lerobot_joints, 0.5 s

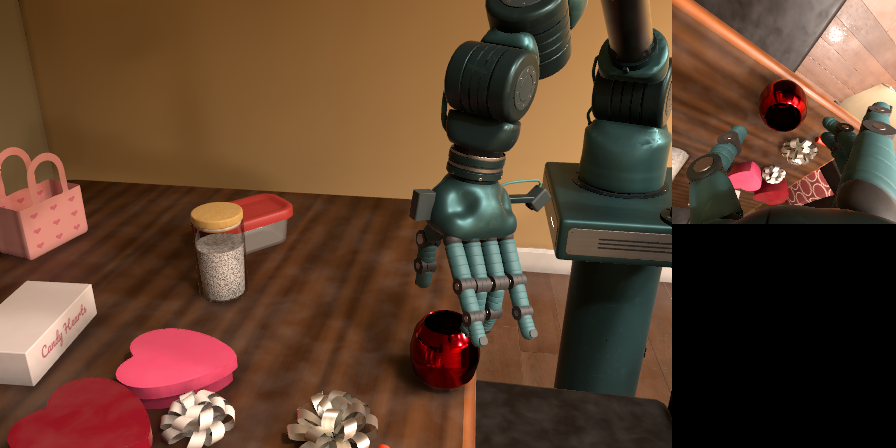R joints -66 44 80 6 49 -64, 325 621 117, 11 8 -99, -58 81 0, 93, tips 0 -57 145, 35 97 134, 12 54 147, -12 55 146, -35 102 129. Camera 316 1294 508, 19 -89 -41, -98 -20 -2
{"j1.pos": -66.1, "j2.pos": 43.6, "j3.pos": 80.3, "j4.pos": 6.3, "j5.pos": 49.1, "j6.pos": -64.4, "grip.pos": 74, "thumb_x.pos": 0.0, "thumb_y.pos": -56.7, "thumb_z.pos": 144.6, "index_x.pos": 34.5, "index_y.pos": 97.3, "index_z.pos": 133.8, "middle_x.pos": 11.5, "middle_y.pos": 54.5, "middle_z.pos": 146.5, "ring_x.pos": -11.5, "ring_y.pos": 55.1, "ring_z.pos": 146.5, "little_x.pos": -34.5, "little_y.pos": 102.4, "little_z.pos": 129.4}

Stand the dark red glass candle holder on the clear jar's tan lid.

{"j1.pos": -66.0, "j2.pos": 47.7, "j3.pos": 82.6, "j4.pos": 5.6, "j5.pos": 42.5, "j6.pos": -63.5, "grip.pos": 77, "thumb_x.pos": 0.0, "thumb_y.pos": -58.7, "thumb_z.pos": 144.5, "index_x.pos": 34.5, "index_y.pos": 100.7, "index_z.pos": 130.6, "middle_x.pos": 11.5, "middle_y.pos": 56.6, "middle_z.pos": 146.5, "ring_x.pos": -11.5, "ring_y.pos": 57.5, "ring_z.pos": 146.4, "little_x.pos": -34.5, "little_y.pos": 102.0, "little_z.pos": 129.8}
